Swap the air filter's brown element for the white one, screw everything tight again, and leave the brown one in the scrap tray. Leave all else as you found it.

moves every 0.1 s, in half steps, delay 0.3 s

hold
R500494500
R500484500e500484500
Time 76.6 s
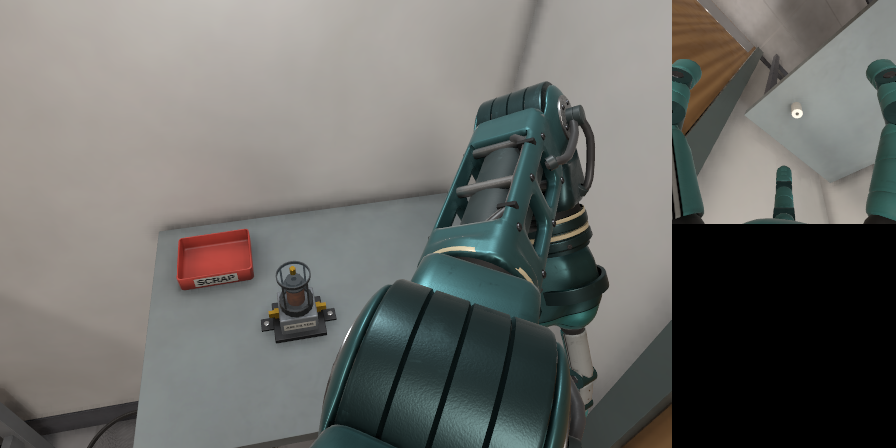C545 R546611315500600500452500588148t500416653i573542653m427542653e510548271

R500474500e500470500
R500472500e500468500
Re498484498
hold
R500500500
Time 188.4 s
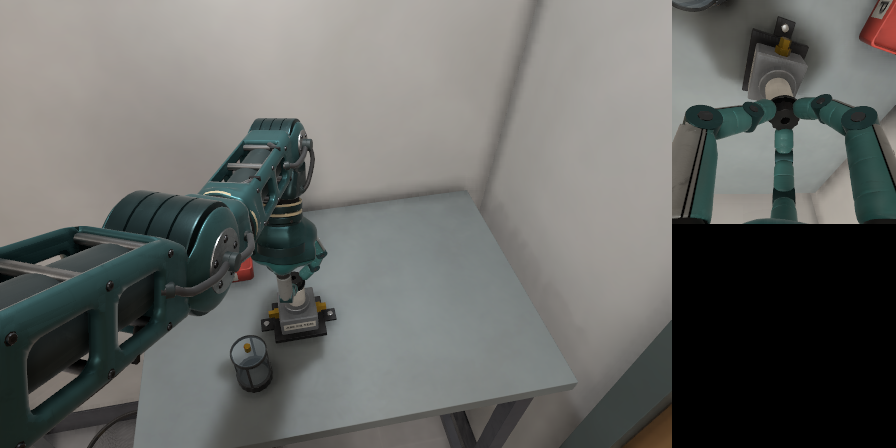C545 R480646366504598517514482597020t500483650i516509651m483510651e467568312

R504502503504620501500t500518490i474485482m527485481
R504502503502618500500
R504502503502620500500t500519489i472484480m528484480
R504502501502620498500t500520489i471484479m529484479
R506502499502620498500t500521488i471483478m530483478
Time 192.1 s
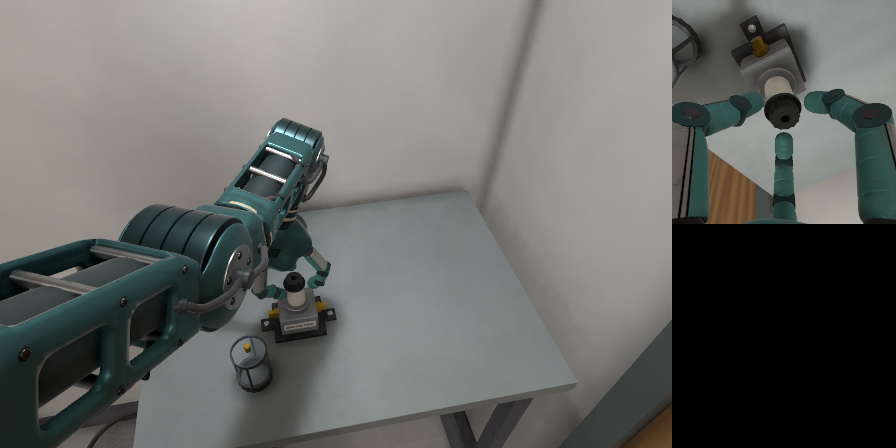C545 R481647367512598515560481578042t500470652i526515653m475515652e469570309

R500500500500382500500
R502498502500382498500
R500502500498382498500
R500500500500380498500
R500500502500382500500
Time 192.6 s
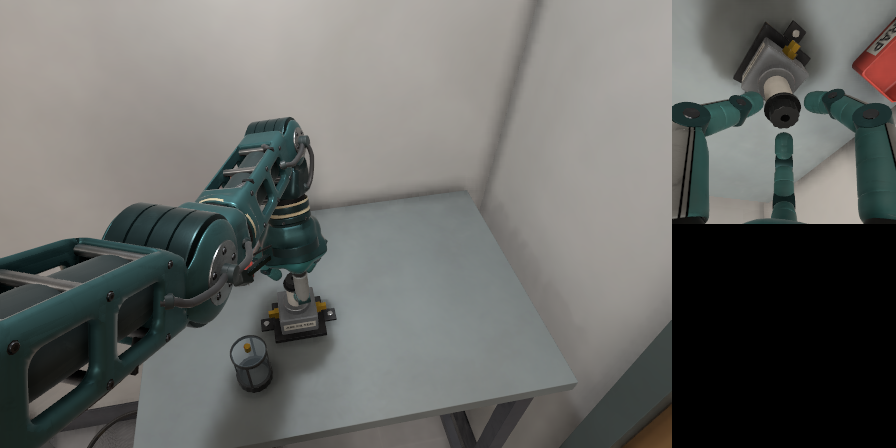C545 R481646367493598517462481590042t500470652i526515653m475515652e466570310

R500500500500382500500
R500500502500382498500
R500502502500380498500
R500500502500382500500
R500500502502382500500
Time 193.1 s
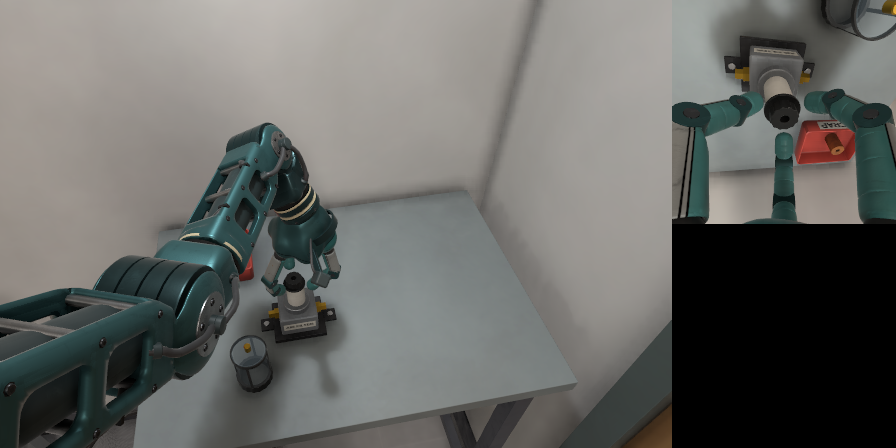C545 R481646367481598500402481499042t500470652i526515653m475515652e462581302

R498500500502382500500
R498500500502390500500
R500500500500430500500
R502500500500472500500
hold
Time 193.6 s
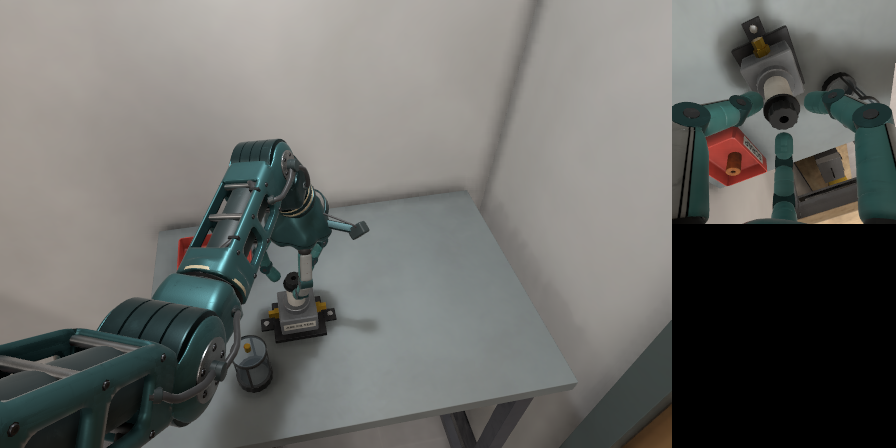C545 R480646367490598484451481415042t500470652i526515653m475515652e463585296

hold
Rt500502500i497498500m502499500
Rt500508500i492495500m507496500
R500500498500502500500t500512500i490494500m510494500
Rt500504499i494497498m505497498
R500502500500502500500t500504498i494497497m505497497
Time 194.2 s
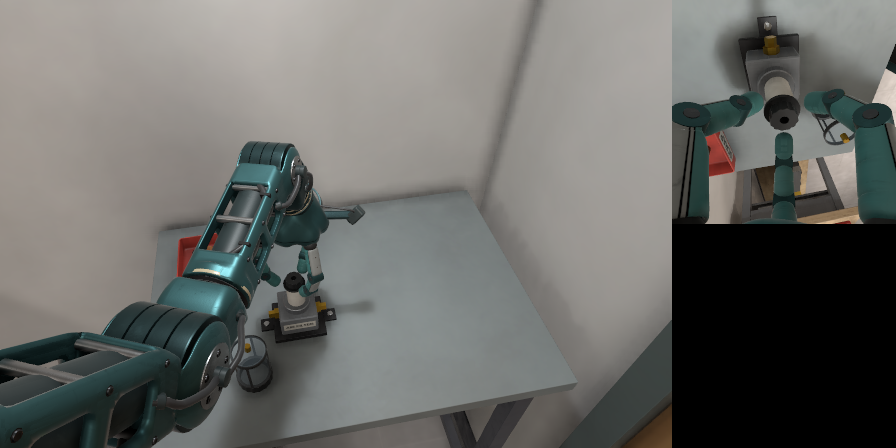C545 R481646367492598483462482409040t500471652i524514653m476514652e464585296

Rt500508497i492496496m508495496
R498500498500502500500
R498500498500510500500t500509498i491495497m509494497
R500502498498548500500t500509497i490494496m510494496
R501502496498590500500
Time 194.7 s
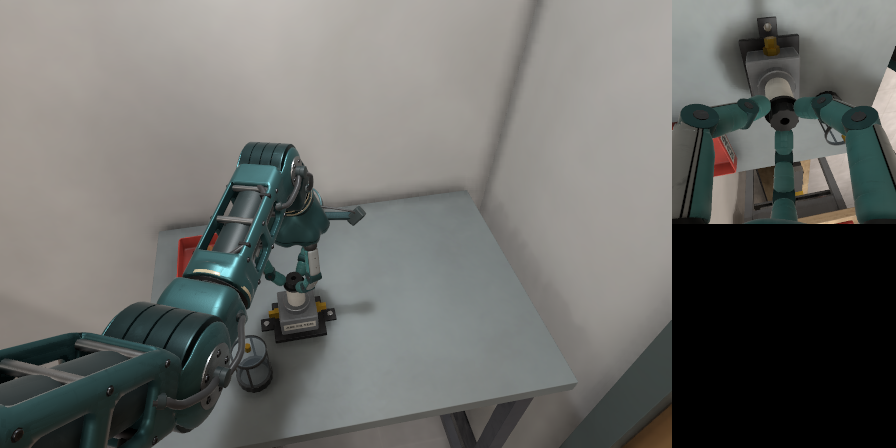C545 R481647367492598484461482410024t500478652i517510652m482510651e464586296

R501502496500614500500i490494495m511493495
R501502496500620500500
R499502496498620500500t500510496i488493494m513492494
R498502498498620500500t500511495i487492493m514492493
R498502498498618500500t500512495i486492492m515491492
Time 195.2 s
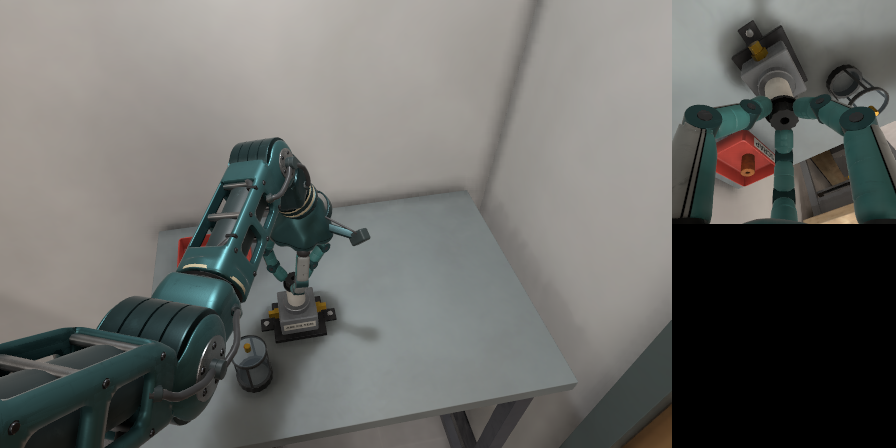C545 R481646367484598492415482451023t500479652i516509652m482510652e462584299

R498502498500618502500t500512495i485491492m516490492
R498502498500620502500t500510496i483490491m517490491
R498502500500618502500i482490490m518490490
R498504502498620502500t500511495i481489489m519489489
R498504502500620502500t500512494i480488488m520489488
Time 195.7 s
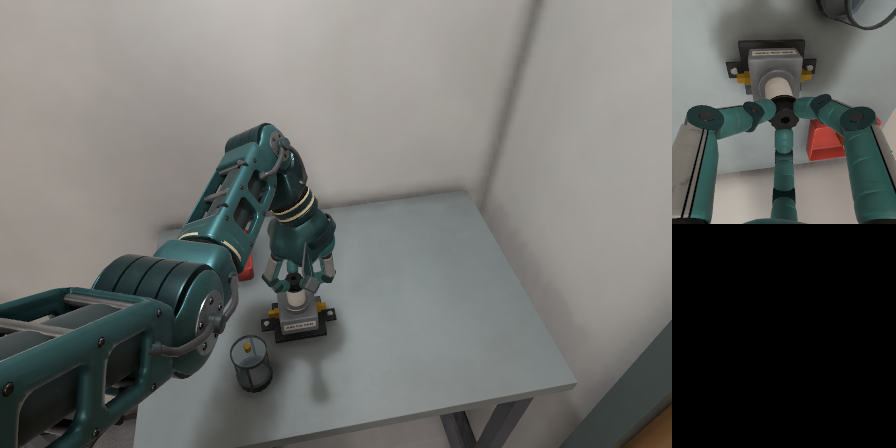C545 R481646366484598509411482542020t500483651i516509652m483510652e463578304

R498502502500618502500t500513494i479488487m521488488
R497502504502618502500i478487487m522488487
R499502504502618502500t500514493i477487485m523487486
R499502504502620502500t500515492i476486484m524486485
R501504504502620502500
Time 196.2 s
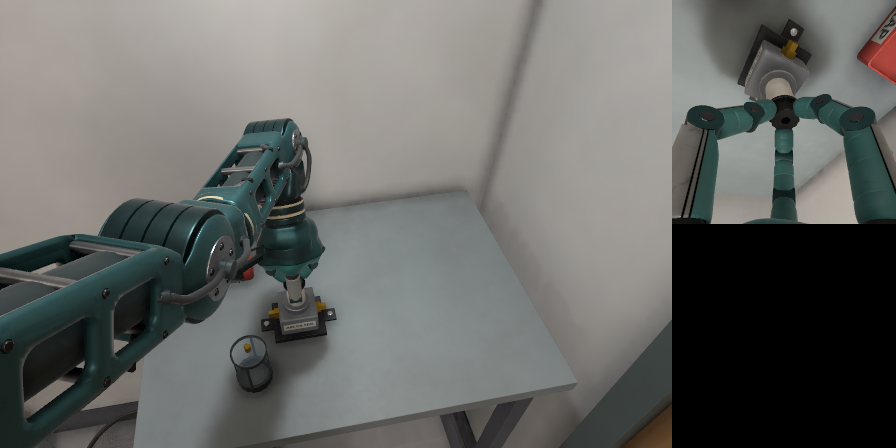C545 R480646366502598518503482598020t500483650i516509652m483510652e467568312

R501502504502620500500t500516492i474485483m526486484
R503502505502620500500t500517491i473485482m526485482
R504502503502620500500t500518491i472484481m527485482
R506502503504620501500t500519490i472484480m528484481
R506502501502620498500t500519489i471483479m529484480
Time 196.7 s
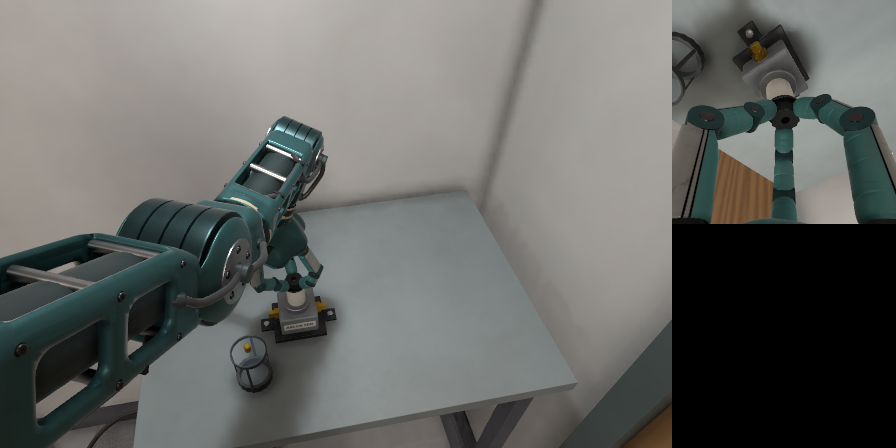C545 R480647367516598509582482554020t500483650i516509652m483510652e469570309

R506502501502620498500t500520489i470483478m530483479
R506504499500620498500
R506502499500618498500
R506502497500620498500
R507504495500620498500
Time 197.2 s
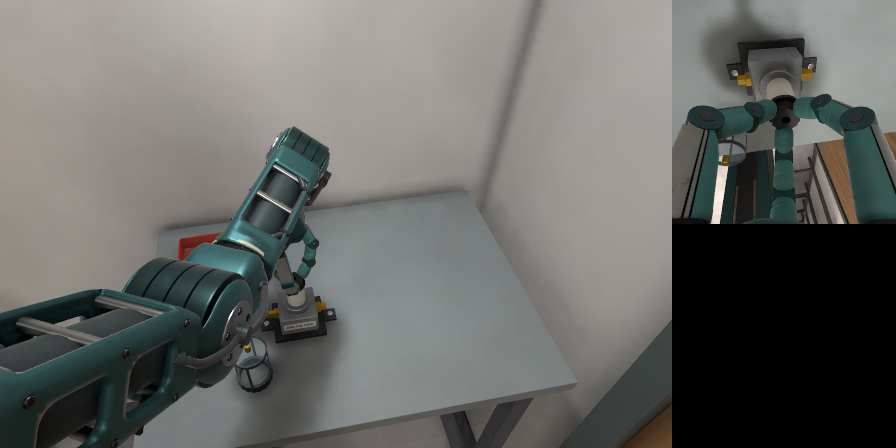C545 R480647367514598489582482445020t500484650i516509652m483510652e468581300

R505504495500612498500
R503502494500572498500
R501502496500528498500t500519489i470483479m529484479
Rm529484479
Ri471483479
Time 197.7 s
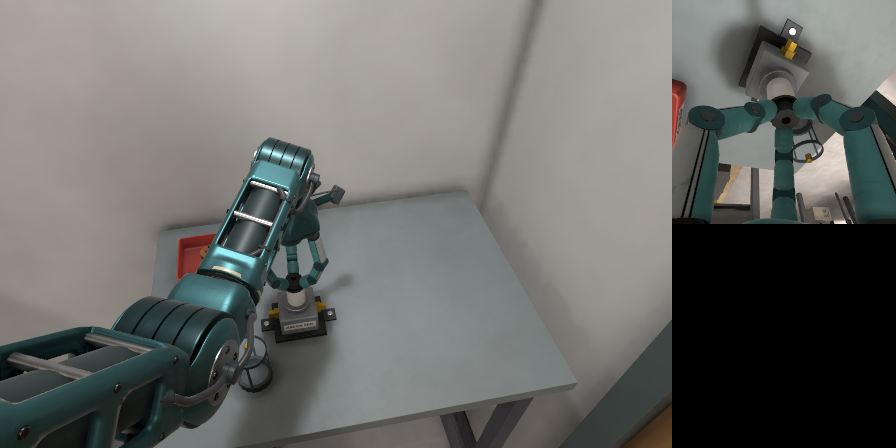C545 R481647367499598482504482402019t500484650i516509652m483510652e465585296

Rt500515493i477487486m523487486
Rt500505498i492495496m508495496
R501502494498498500500t500499500i501500500m499500500
Rt500498500
Rt500498500i501501500m499501500
R501504496500496500500t500497500i502501500m499501500
R500504498500488500500t500493501i506503500m495503500
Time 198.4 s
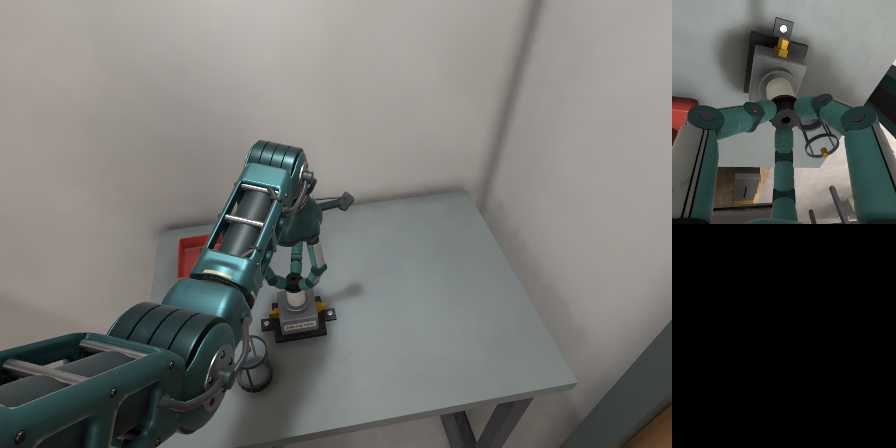C545 R481647367498598482492482402023t500482650i518510653m482511652e465585296

R498504498498450500500t500488502i507504500m493504500
R498502498498410500500t500486503
R498502500500386500500t500488502
R500500502502380500500t500494501i502501500
R498498502502380500500t500502500
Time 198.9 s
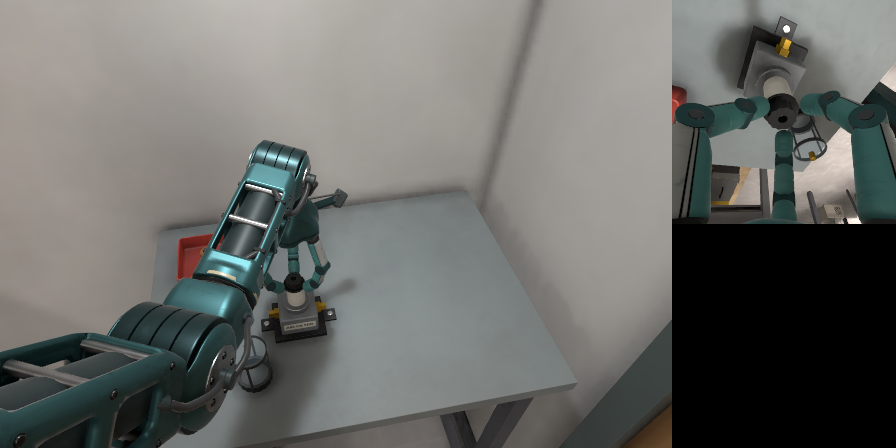C545 R481647366502598481515481403037t500473651i523513653m476514652e465585296

R498498500500382502500t500505500
R500498498500382502500
R500498500500382500500
R500500500500382500500
R500500498498382500500
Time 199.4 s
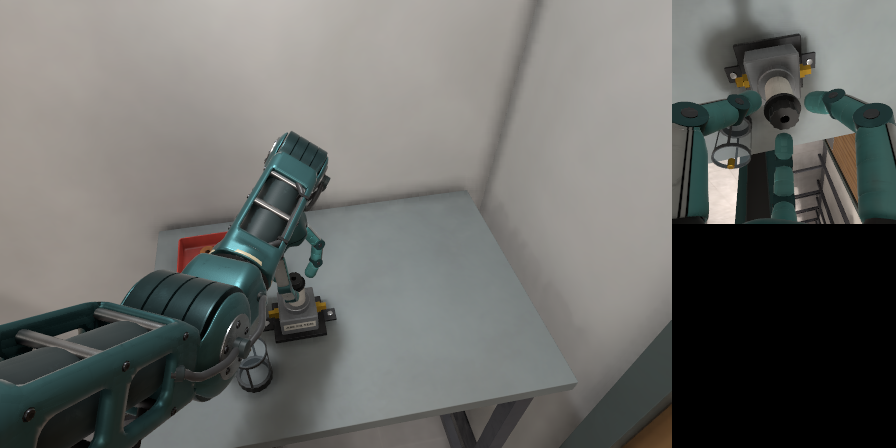C545 R481647366518598495595481475043t500470653i526515653m474515652e469579302

R500498498498382500500
R500498498500380500500
R500498498500382502500
R500500498498382500500
R502498500498382500500
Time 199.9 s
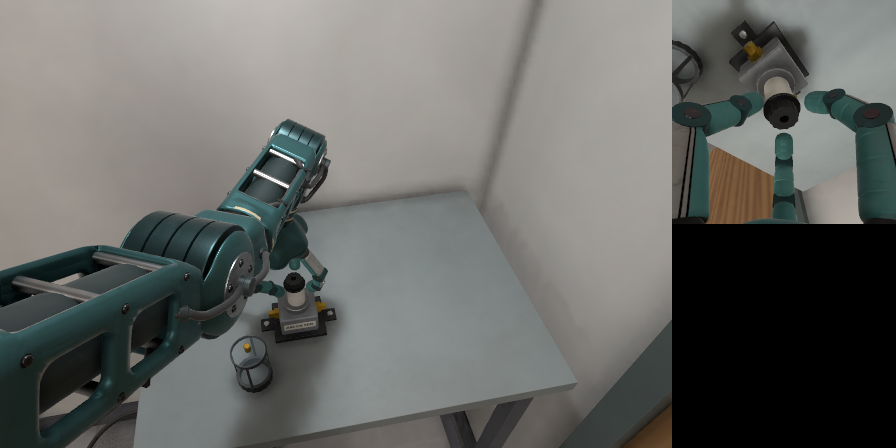C545 R481647367513598514568481571043t500470653i526515653m474515652e469570310

R502500500500382500500
R500500500500382500500
R500502500500380498500
R500498502500382498500
R500500500500382498500
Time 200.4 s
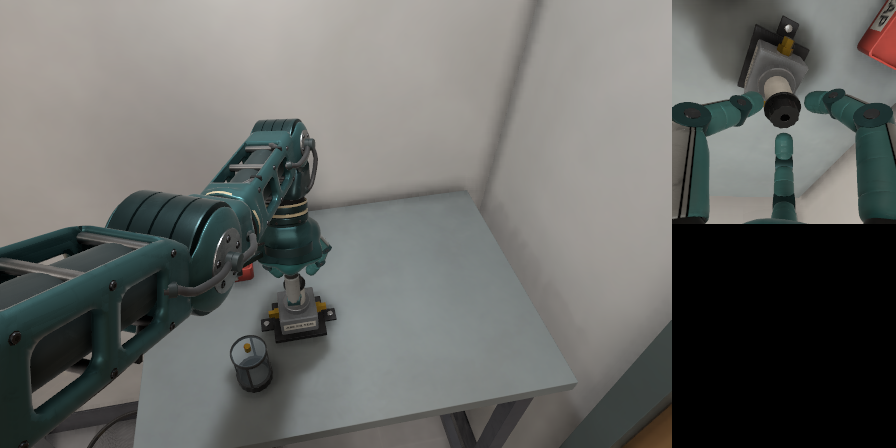C545 R481647366494598518471481594043t500470653i526515653m474515652e466570310

R500500500500382498500
R500500502500382500500
R500500502500382500500
R500500502500382500500
R500500500500382498500
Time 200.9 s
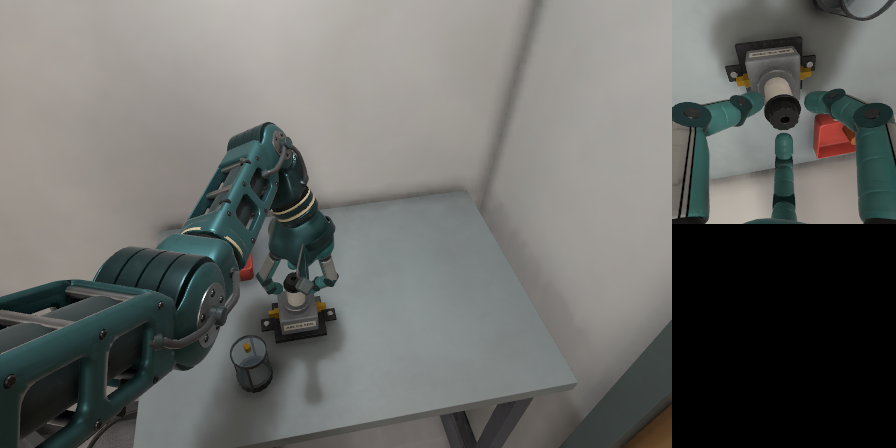C545 R481647367482598504404481521043t500470653i526515653m474515652e462579303

R500500502502382500500
R498502500502382500500
R500500502502388500500
R500500500500428498500
hold
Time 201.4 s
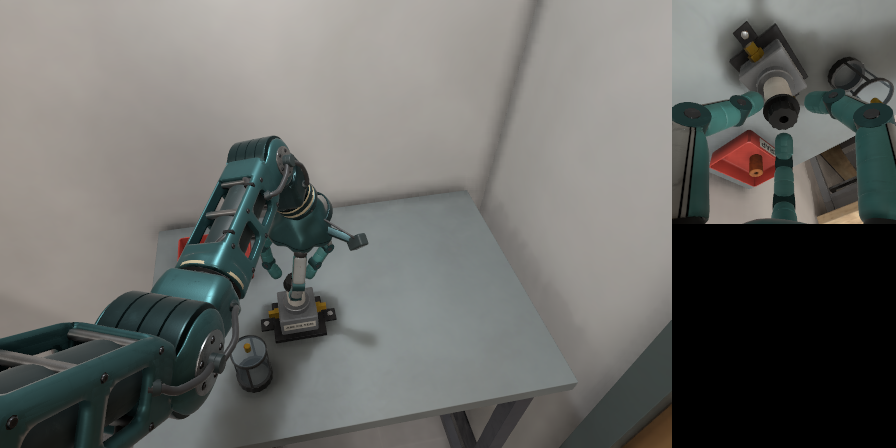C545 R481647367486598488428481433043t500470653i526515653m474515652e462584298

R500500498500496500500
hold
hold
Rt500503500i497498500m502499500
R500502500500502500500t500509500i492496500m507496500
Rt500512500i490494500m510494500
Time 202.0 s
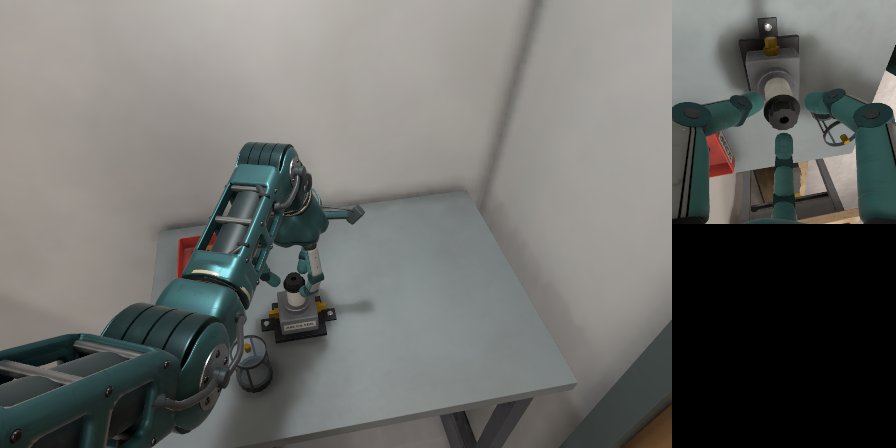C545 R481647367493598483462482409043t500470653i526515653m474515652e463586296

R498502500500502500500t500505498i494496498m506496498
Rt500503497i495497497m505497497
R498502498500502502500t500508497i493496497m508496497
Rt500510498i493496498
R498500498500510500500i492495497m508495497
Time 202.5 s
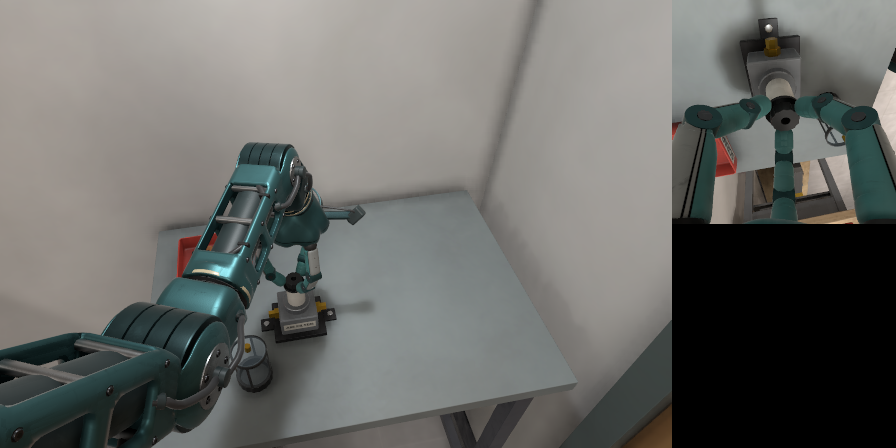C545 R481647367493598484461482410026t500477652i517510651m482511652e463586296

R499502496498548500500t500510497i491495496m510494496
R499502496498590500500t500510496i490494495m511494495
R499502496498612500500
R499502496500616500500
R499502496500618500500
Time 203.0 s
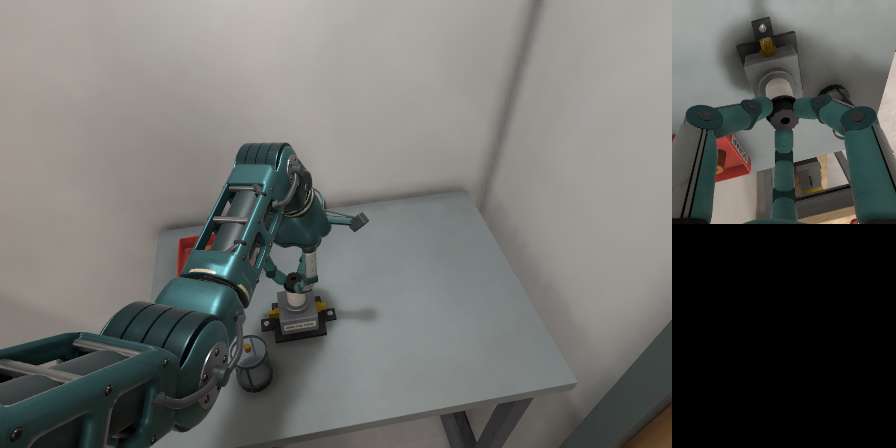C545 R481647367487598487434482427023t500479653i516509652m483510652e463585297

R497502495498618502500
R496502497498618502500i490494495m511493494
R496502499498618500500t500510496m512493494
R496502499498618500500
R496502499500618502500i489493494
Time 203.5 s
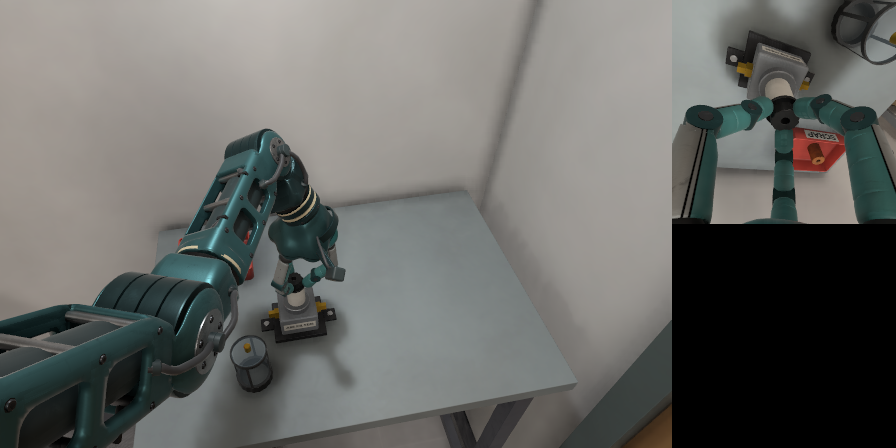C545 R481647366482598505404481520023t500480652i516509652m483510652e462580303

R496502501500618502500t500511496i488493494m513492493
R498502502500618502500
R498502502500618502500i487492493m514492492
R497502504500618500500
R497502504500618500500t500512495i486492492m515491492
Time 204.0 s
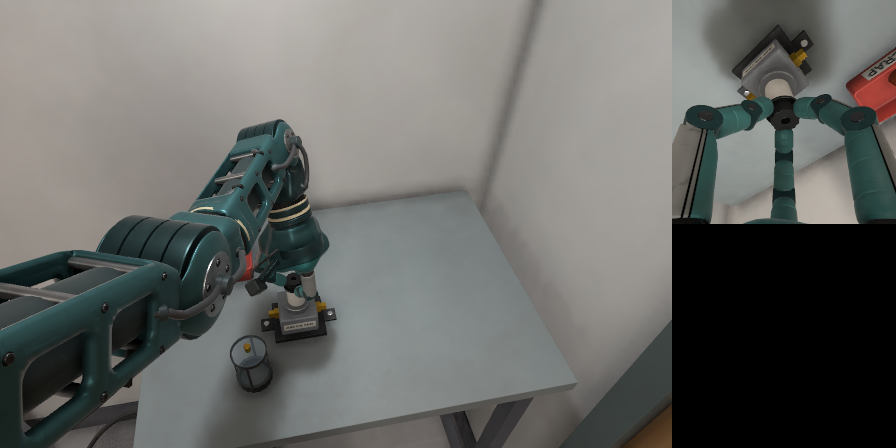C545 R481647366495598518469482593022t500480652i516509652m483510652e465570310

R499502504502618502500t500513495i485491492m516490491
R501502504502618502500t500513494i484490491m517490490
R501502504502616500500t500515493i483490490m518490490
R501502504502618500500i482489489m519489489
R503504505502620500500t500513493i481489488m520488488
